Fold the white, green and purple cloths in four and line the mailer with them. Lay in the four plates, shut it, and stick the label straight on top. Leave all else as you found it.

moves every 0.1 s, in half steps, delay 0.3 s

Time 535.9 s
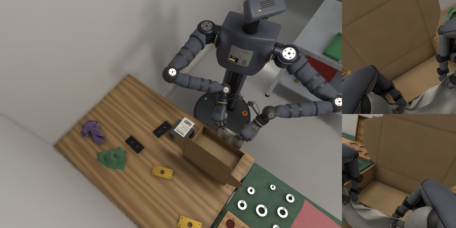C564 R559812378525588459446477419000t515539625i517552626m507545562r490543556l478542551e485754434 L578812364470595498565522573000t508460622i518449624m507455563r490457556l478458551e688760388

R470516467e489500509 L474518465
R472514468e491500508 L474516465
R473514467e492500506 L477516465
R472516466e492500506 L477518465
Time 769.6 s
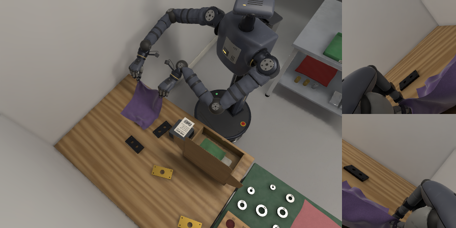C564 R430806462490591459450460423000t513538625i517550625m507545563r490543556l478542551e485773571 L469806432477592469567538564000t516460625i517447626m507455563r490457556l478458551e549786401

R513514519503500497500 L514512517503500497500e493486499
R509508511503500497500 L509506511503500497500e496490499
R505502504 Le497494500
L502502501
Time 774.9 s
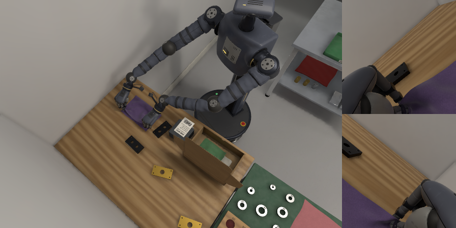C564 R400840427485594469449465421000t513538625i517550625m507545563r490543556l478542551e480783507 L441840394477594475567534566000t516460625i517447626m507455563r490457556l478458551e546782402

Rt502505497i500498498m500499505r500500503l501498503 Lt500496497i500505497m500501505r500501502l501501503
Rt502493499i499512500m500499509r500498508l501498506 Lt499509499i498490500m500502508r500501505l501503505
Rt502489500i498519501m500501507r500498505l501498507 Lt499513500i498485500m500500506r500502505l500502504
Rt501488500i498517500m500500506r500499503 Lt499514501i498485500m500500503
Rt500493500i499508500r500500502l500499503 Lt500507500i499492499m500500502r500500502l500500502
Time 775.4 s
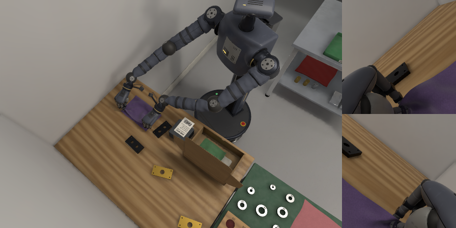C564 R400840427485594469449465421000t514537624i517553625m507544568r490542560l479540554e480783507 L441840394477594475567534566000t515462624i517446625m507457567r490458559l479460554e546782402

Rt500498500i500501500 Li500498500m500500502r500500502
Rr500500502l500500501 Lm499500502r500500502
Rr500500502 Lm499500502r500500502l501500502
Lm500500502r500500502
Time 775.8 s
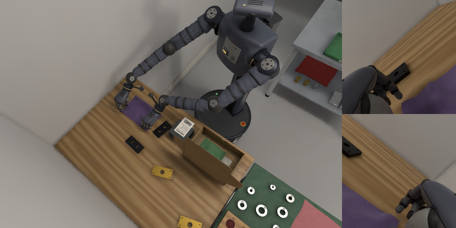C564 R400840427485594469449465421015t515526624i515568626m507544574r490541564l479539559e480783507 L441840394477594475567534566015t515474624i515432625m507456572r490459563l478461557e546782402

Ll500500502
Lr500501501l500500501
Lr500501501
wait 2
R498492499 L500494497
R495484496 L501486496
R494472495 L501474493
R494464495 L499466492
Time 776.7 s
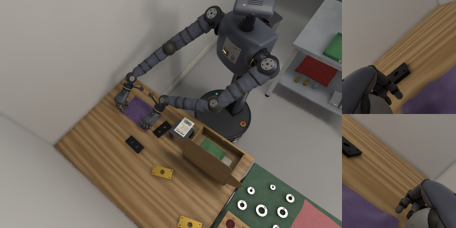C564 R400840427485594469449465421015t515526624i515568626m507544574r490541566l479539560e479783507 L441840394477594475567534566015t515474624i515432626m507457574r490460566l479461560e546782402

R497462500 L500464494500502500500
R503468505500502497500 L500468503501504498500
R508470512501504496500 L503472503503506497500
R514470514502504494500e485488545 L505472504504506498500e506484474
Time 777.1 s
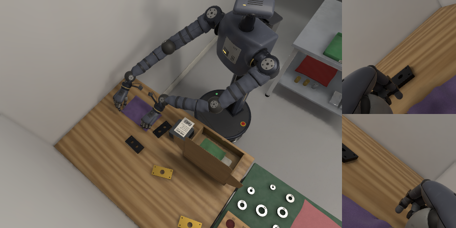C564 R399834426484594469449465421015t515526624i515568626m507544574r490541566l479539560e478781509 L441834393476594475568534565015t515474624i515432626m507457574r490460566l479461560e546780399

R520472520502504491500e485486552 L506472508507508498500
R528474523502506488500 L507472511511512496500
R535478530503506487500 L508476515512514495500
R540480536504508485500 L509480518512514495500
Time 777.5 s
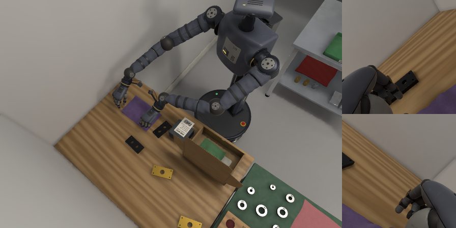C564 R401827428487595470446468422015t515526624i515568626m507544574r490541566l479539560e475779519 L442828394477595479571532563015t515474624i515432626m507457574r490460566l479461560e548777394

R545484540504508485500 L509484523514516496500
R546488542504508485500 L509486523514516496500
R538494532503506487500 L507492519511512496500
R524496521503504490500 L504496514508508496500
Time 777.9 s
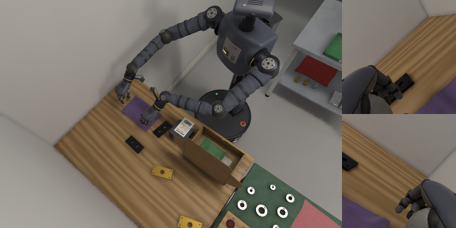C564 R409823435494596473439475425015t515526624i515568626m507544574r490541566l479539560e474778532 L444823397478597489578524558015t515474624i515432626m507457574r490460566l479461560e550776389

R512500510
hold
hold
hold
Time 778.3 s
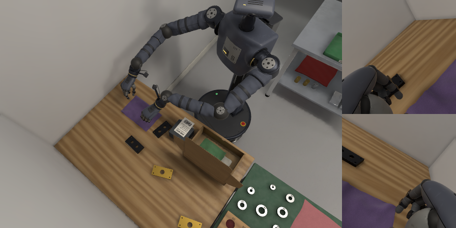C564 R416821441501597476434482427015t515526624i515568626m507544574r490541566l479539560e474777539 L445821402481598498583517553015t515474624i515432626m507457574r490460566l479461560e551775387

R500498497
R501498496 L503500497
R502500494 L504500495 B500500498
R504500495 L505500497 B501500495
R504500495 L505500497 B501500492
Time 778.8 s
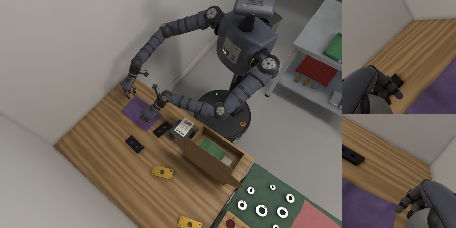C564 R416821441501597476434482427015t515526624i515568626m507544574r490541566l479539560e474777538 L445821402481598498583517553015t515474624i515432626m507457574r490460566l479461560e551775387

R505500494500498500500 L508500494500498500500 B502500490
R508500488500496500500 L511500491500496500500 B502500489
R511500481500496500500 L513500485500496500500 B502500487
R513500475500496500500 L517500480500496500500 B502500485
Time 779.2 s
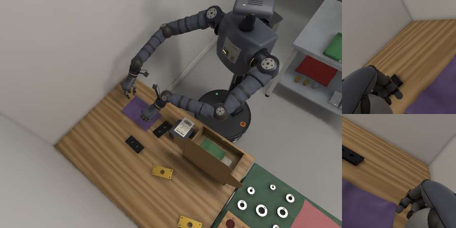C564 R416821443501597476433482428015t515526624i515568626m507544574r490541566l479539560e475778540 L444822403481598499584517552015t515474624i515432626m507457574r490460566l479461560e550776387

R515500473500496500500 L521498478500496500500 B503500484
R515500470500494500500 L522498474498494499500 B503500482
R516500466500494500500 L525500471500494500500 B503500481
R515500463500494500500 L526502469500494500500e523498472 B503500480
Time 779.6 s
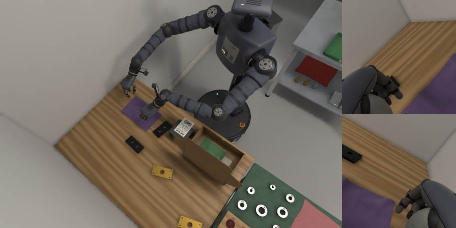C564 R416821445500597476432482429015t515526624i515568626m507544574r490541566l479539560e476778541 L443822405481598499584517551015t515474624i515432626m507457574r490460566l479461560e548776385

R519500459500492500500 L528500466500492500500 B503500479
R519498456500492500500 L531498463500492500500 B504500477
R520498454500492500500e496496471 L532500462500492500500 B504500477
R520500451500492500500e496496468 L534502460500492500500 B504500476
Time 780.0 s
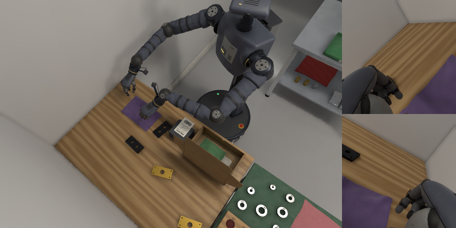C564 R415822447500597476431483429015t515526624i515568626m507544574r490541566l479539560e477779542 L442822406480598499585518550015t515474624i515432626m507457574r490460566l479461560e545776382

R523500448500492500500e498500465 L535500459500492500500 B504500476
R524498447499492502500e498500465 L533498457500492500500 B504500476
R521498447499490502500 L535500456500490497500 B504500476
R521500447500490500500 L535502456500490497500 B504500476
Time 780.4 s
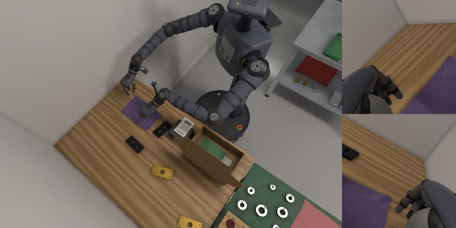C564 R415822449500597476431483430015t515526624i515568626m507544574r490541566l479539560e478778542 L442822408480598499585518549015t515474624i515432626m507457574r490460566l479461560e542777378

R522502446500490500500 L535500456500490500500 B504500476
R522500446500492500500 L535500456500490500500 B503500476
R521498447500492500500 L535498456500492500500 B503500477
R521498450500490500500 L536500457500492500500e531492469 B504500478
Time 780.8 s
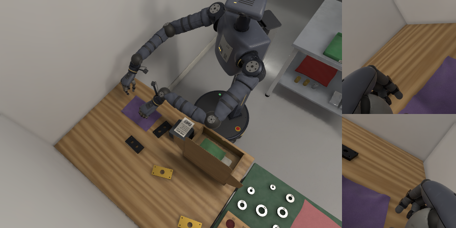C564 R415822449500597476431482430015t515526624i515568626m507544574r490541566l479539560e480778541 L441822408481598499585517549015t515474624i515432626m507457574r490460566l479461560e539777374

R521500450500490500500 L533500457500490500500 B504500479
R518500450500492500500 L529500459500490500500 B503500480
R517500452500492500500 L529500462500492500500 B503500482
R519498456499492502500 L529500462500492500500 B503500483
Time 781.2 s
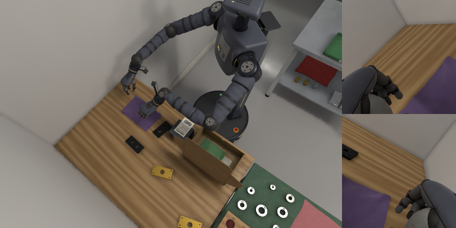C564 R415821449500597476431482430015t515526624i515568626m507544574r490541566l479539560e482778539 L442821408480598499585518549015t515474624i515432626m507457574r490460566l479461560e537776370

R518498457500494500500 L528500464500494500500 B502500485
R514500462500494500500 L524500468501494498500 B502500486
R514500465500494500500 L522498471500494500500 B502500488
R512500471500494500500 L519500474498494499500 B502500490
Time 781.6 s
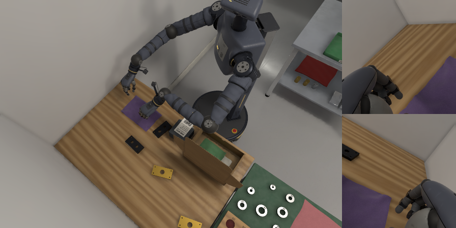C564 R415821448500597476431482430015t515526624i515568626m507544574r490541566l479539560e483778537 L442822407480598499585518550015t515474624i515432626m507457574r490460566l479461560e536776368

R510498472 L517502477498496499500 B501500492
R508498475500496500500 L514500480500496500500 B501500494
R507498480 L512500486e509490489 B501500496
R504500485499498502500 L510500488500498500500
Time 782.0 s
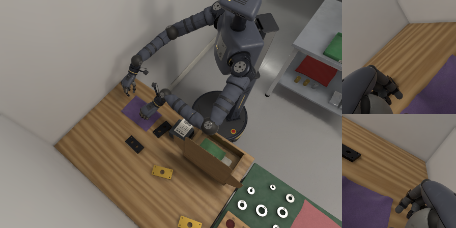C564 R415822446501597476432483429015t515526624i515568626m507544574r490541566l479539560e484778535 L443821405481598498584518551015t515474624i515432626m507457574r490460566l479461560e536775366

R505500488499498502500 L506500490500498500500
R504500493500498500500 L505498494
R501498496 L504498495500498500500
R501500496
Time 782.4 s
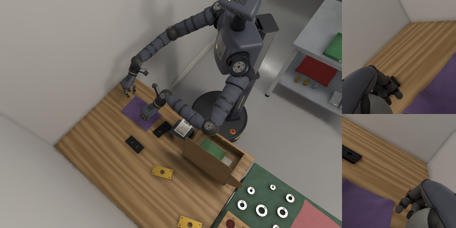C564 R416822444500597475433482428015t515526624i515568626m507544574r490541566l479539560e484778533 L444822403480598498584518551015t515474624i515432626m507457574r490460566l479461560e536774364

hold
hold
L500500500
hold
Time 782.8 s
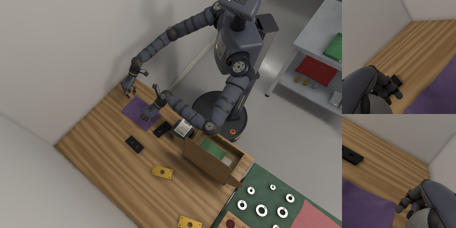C564 R416821442501597476433482428015t515526624i515568626m507544574r490541566l479539560e484778532 L445821403480598498583518552015t515474624i515432626m507457574r490460566l479461560e537774364

hold
R504500501498504499500t500495500i500505500 L498500499500502500500t500505500i500495500
R509500502498508499500t500487500i500513500 L496498499501506498500t500513500i500488500
R516498503498516496500 L491496498504510498500
R523496504498524493500 L485496496504516498500t500507500
R527498502496526492500 L483498496504520498500
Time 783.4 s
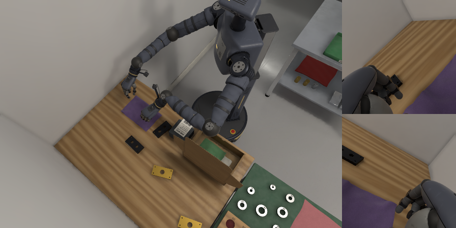C564 R417822442501597475432482429019t515523624i515571626m507544574r490541566l479539560e484778533 L444822402481598498584517551019t515477624i515429626m507457574r490460566l479461560e537774364

R526500503496528492500 L483498496504520498500
R524498502496528492500 L483498499504520498500
R524498502495528493500 L483498499504520498500
R523500501495528493500 L483498499505522497500
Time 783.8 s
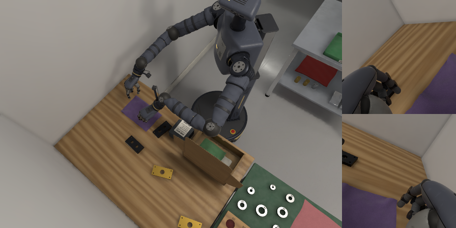C564 R422821443501596473420484442034t515513624i515581626m507544574r490541566l479539560e486782537 L441821402483598504590514541033t515486624i515420626m507457574r490460566l479461560e538772362

R523500498495528493500 L483498501505522497500
R521500497497528495500 L483500501504524498500
R519500496497528495500 L483502504504524498500
R516500493495528493500e507510485 L485500506504524498500
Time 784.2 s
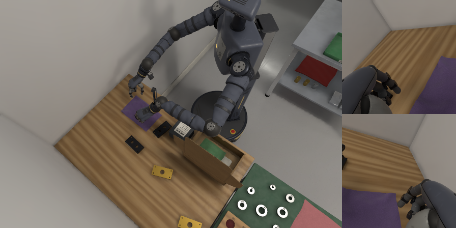C564 R427821443500595469409487461034t515513624i515581626m507544574r490541566l479539560e488786538 L437821402486599509596511527033t515486624i515420626m507457574r490460566l479461560e537770362

R516500490495526493500 L487500510504524498500
R516502490495526493500 L487502510503524497500
R516504490495526493500 L487504510503524497500
R513506490494528495500 L484504510503526497500
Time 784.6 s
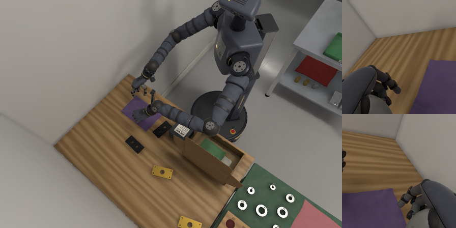C564 R430821442497594466402490482034t515513624i515581626m507544574r490541566l479539560e490789535 L434821403490598514599509509033t515486624i515420626m507457574r490460566l479461560e535769363

R513510490495528496500 L484506510503528497500
R515510489495526496500 L485510511503528497500
R512512489494526498500 L485512511501528496500
R512514489494528498500 L484512513501528496500
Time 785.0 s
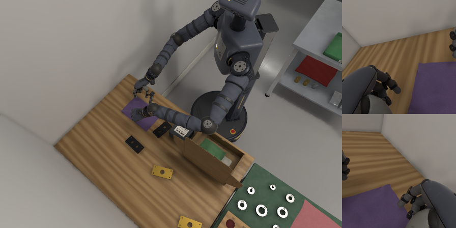C564 R434822439494593463400494502034t515513624i515581626m507544574r490541566l479539560e493792530 L431822405495598518599506490033t515486624i515420626m507457574r490460566l479461560e531768365

R513514488494528498500e512508473 L481514513501528496500
R513516488493526499500e505500478 L483516511501530496500e462504536
R512518486493526499500e502494479 L481516513498532496500
R510518485493526499500e499488476 L481516513498530496500
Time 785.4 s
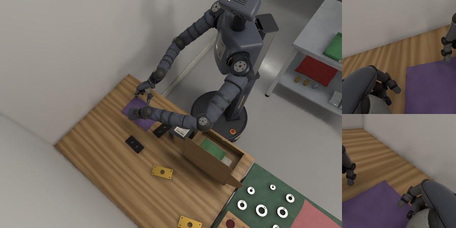C564 R436824437488591461403497523034t515513624i515581626m507544574r490541566l479539560e496795524 L428825408502598519595504470033t515486624i515420626m507457574r490460566l479461560e525770371

R510518485493524499500e498488475 L484518516500528497500
R506512490496518499500e498490480 L488512511500522497500
R505508494497510500500e498492487 L494508508498514499500
R501504498498506499500 L496502505500506500500
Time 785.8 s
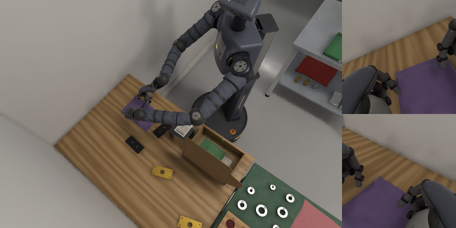C564 R438828433481589459409499541034t515513624i515581626m507544574r490541566l479539560e496793519 L424828411510598518586500450033t515486624i515420626m507457574r490460566l479461560e516771381

hold
R500498500500500500500
hold
R500500500 L501502498
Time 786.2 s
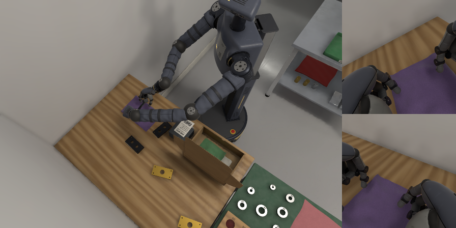C564 R439830432478588459412501548034t515513624i515581626m507544574r490541566l479539560e496792517 L423830412513598517581500442033t515486624i515420626m507457574r490460566l479461560e513771385

R502510501e497498503 L500510500
R502522501e496496505 L502522501
R502542501e495492503 L502542501
R502556501e494490500 L502556501
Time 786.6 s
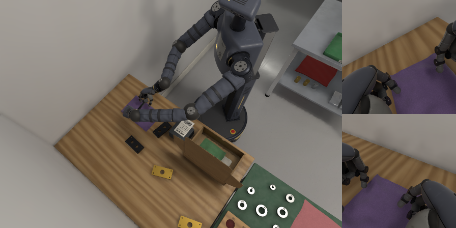C564 R439831432478588459412500548034t515513624i515581626m507544574r490541566l479539560e496792517 L423831412513598517581500442033t515486624i515420626m507457574r490460566l479461560e513771386

R499548502e496492499 L500550503
R497530500e497494500 L502530501497500500500
R500512500 L502512501
L501502498500500500500
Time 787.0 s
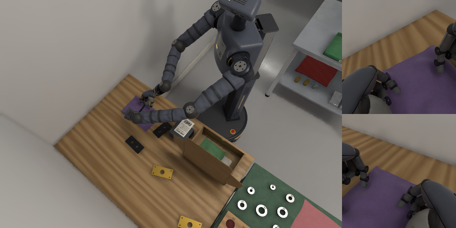C564 R439841432478588459412500548034t515513624i515581626m507544574r490541566l479539560e495790517 L423841412513598517581500442033t515486624i515420626m507457574r490460566l479461560e512775390

hold
hold
hold
hold
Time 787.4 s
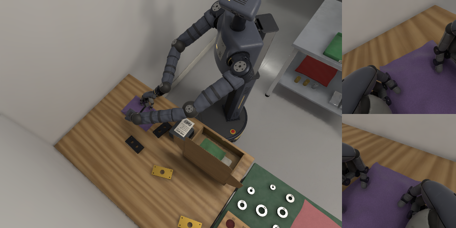C564 R439842432478588459412500548034t515513624i515581626m507544574r490541566l479539560e494790517 L423842412513598516581499442033t515486624i515420626m507457574r490460566l479461560e511776391

hold
L499498502
hold
L500500503
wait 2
R500500500
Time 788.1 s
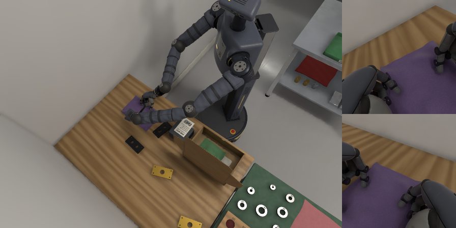C564 R439842432478588459412501548034t515513624i515581626m507544574r490541566l479539560e494790517 L423842413513598516581499442033t515486624i515420626m507457574r490460566l479461560e511776391

R500502500 L500502500
R500504500 L500506500
R500506500 L500506500
R500506500 L500504500
R501504498 L500504500
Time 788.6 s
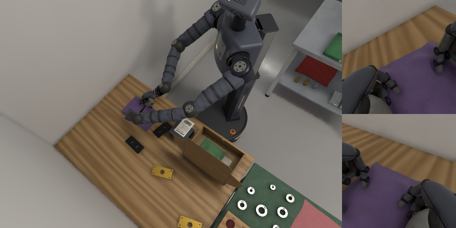C564 R439842432478588459412500548034t515513624i515581626m507544574r490541566l479539560e495790517 L423842413513598516581499442033t515486624i515420626m507457574r490460566l479461560e511776392

R500506500 L500506500i499499500
R500506500
Ri500499499 L500506500
hold
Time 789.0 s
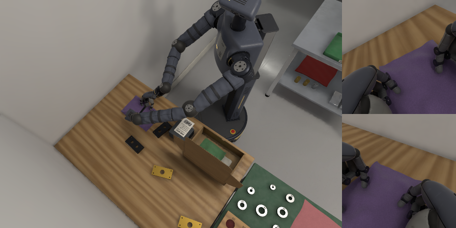C564 R439843432478588459412500548034t515513624i515581626m507544574r490541566l479539560e495790517 L423843413512598517581500442033t515487624i515421626m507457574r490460566l479461560e511776392

R500506500
Ri499499500 Li500498499
Lt501500500
Rt498500501i499499501
L500506500i500499500
R500508500
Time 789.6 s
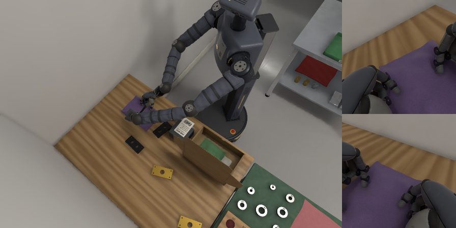C564 R439843432478588458412500548033t516514624i515580625m507544574r490541566l479539560e495790517 L423843413512598517581499442034t515487624i515420625m507457574r490460566l479461560e511776392

Li500499501
hold
Rt499499499
Rt499508500i500491500 Lt500491500i500508500
R500508500t499512500i500487500 Lt500488500i500512500
R500506500t500512500i501487500 Lt500489500i501512500
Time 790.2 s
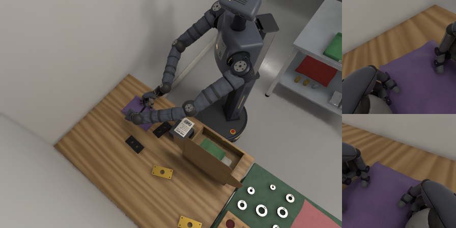C564 R439843432478588458412500548033t515514625i515580626m507544574r490541566l479539560e495790517 L423843413512598516581500442034t515487624i515420625m507457574r490460566l479461560e511776392

Ri500492499 Lt500490500
Rt499506499i500494499 Lt499497500i500506500
Rt499506498i500493498 Lt499497500i499505500
Rt501519494i503481494m500500498r500500498l500500498 Lt499495499i500506499
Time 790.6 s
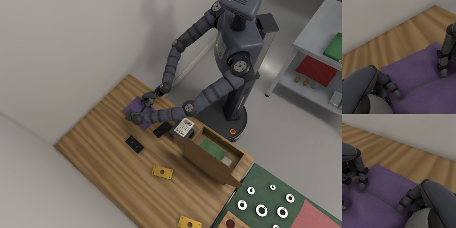C564 R439843432478588458412500548017t516524625i515568626m507544574r490541566l479539560e495790517 L423843413512598517581500442017t516476624i515431626m507457574r490460566l479461560e511776392

Rt502529489i505471488m500500497r500500497l501500497 Lt501480494i503519494m500500498r500500498l500500498
Rt502525490m500500497 Lt503469489i505528488m500500497r500500497l501500497
Rt500512496i501489496m500500497r500500497l501501497 Lt502475490i504522490m500500497r500500497
Rt499506498i500494498m500500497r500500497 L500500500t501487495i502512495m500500497r500500497l501499497
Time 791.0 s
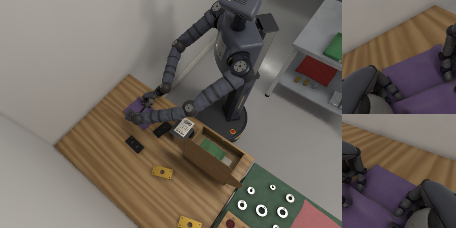C564 R439844433478588459412500548000t517538621i517553622m507544572r490541564l479539558e495790517 L423843413513598516581499442004t516468623i516441624m507457573r490460566l479461559e511776392

Rt500505499i501495499m500500497l500500498 Lt501492498i501507498m500500497r500500497
Rt500504499i501496499m500500497r500500497l500500498 Lt500496499i500504499m500500497r500500497l500500498
Rt499502500i500497500m500500497l500500498 Lt500498500i500502500m500500497r500500497l500500498
Ri500498500m500500497r499501497l500501498 Lt500499500m500500497l500500498
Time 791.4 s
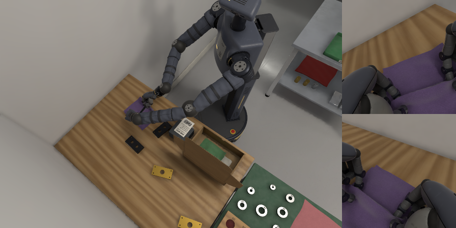C564 R439843432478588459412500548000t517538622i517554622m507544568r491540561l479540555e495790517 L423844413513598516581499442000t516461622i517446623m507456569r490460561l479460555e511776392

Rt500507498i501493498m500500497l500501498 Lt500493498i501507498m500500497r500499498l500499498
R500504500t500511497i502490497m500501498 Lt501490497i502510497m500500497
Ri502490496r500501499l500501499 L500504500i502510496m500499498r499499498l500499499
Rt500512496i501490496m500501499 Lt501489496i502511496m500499498r499499499l500499499
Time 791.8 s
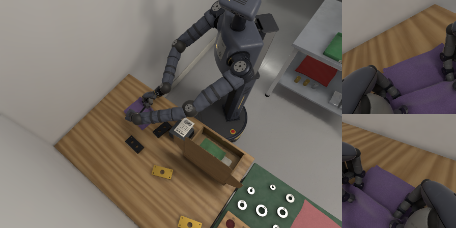C564 R439843432478588459412500548000t517538622i517553623m507544564r490541557l479541552e495790517 L423843413513598516581499442000t516461622i517446623m507456566r490460558l479460553e511776392

Ri501489496r500501499 Lr500499499l500499499
Rr500501499 Lr500499499
Rt500512496 Lt500488496r500499499
Ri502488495 L500506500r500499499
Rt500513495
Li501512495
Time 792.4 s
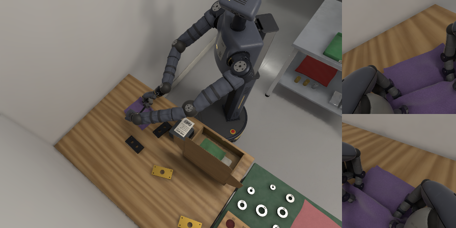C564 R439843432478588459412500548000t517537623i517553624m507545563r490543556l478542551e495790517 L423843413513598517581499442000t516461623i518446624m507455563r490458556l478458551e511776392

L500504500
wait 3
R498498499 L501500498
R498490499e489486504 L501492498
R498474499500498500500e479474506 L500474500
R498460499t500508498i501493498e479472506 L500458500
R499454502t499504499i500497499e479468506 L503450500
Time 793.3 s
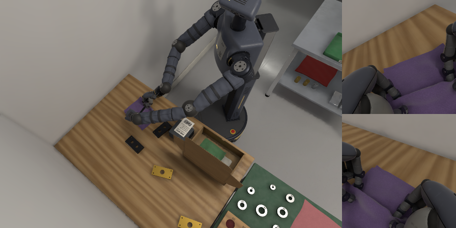C564 R439843432478588459412501548000t516538623i517553624m507545563r490543556l478542551e494789517 L423843413513598516581499442000t516461623i517446624m507455563r490457556l478458551e511776391

R500452503e476462506 L505450504
R499450504503498500500t499505499e479466509 L506448502502500501500
R499450504503496500500i501496499m500500501e484474510 L507448501
R500450506502496501500r500500501e484478513 L508448499503498503500
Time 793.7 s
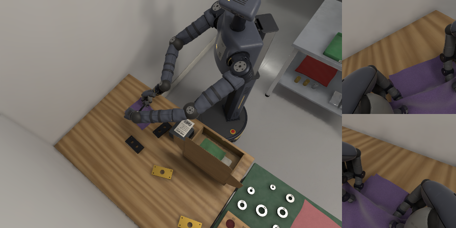C564 R439835432478588458412500547000t516537623i517553624m507545563r490543556l478542551e489782519 L424834413513598516581499442000t516461623i517446624m507455563r490457556l478458551e513772386

R500448506502494504500e486478514 L509448502503496503500
R505452507503494503500i501495498e487478512 L510450503504494501500
R506452508503494503500t500505498 L509450505506494502500
R508456509505494504500 L510454503505494504500
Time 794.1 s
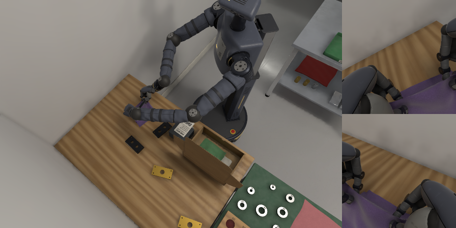C564 R438824433478589459411499545000t516538624i517553625m507545564r490542556l478542551e486777521 L425823413511598518582501443000t516461623i517446624m507455563r490457556l478458551e517769379

R508456506505492504500 L510458503503494503500
R508460509502492504500 L513462506503494503500
R508462512502490504500 L516464509503492503500
R508462515503490503500 L519464511503492503500
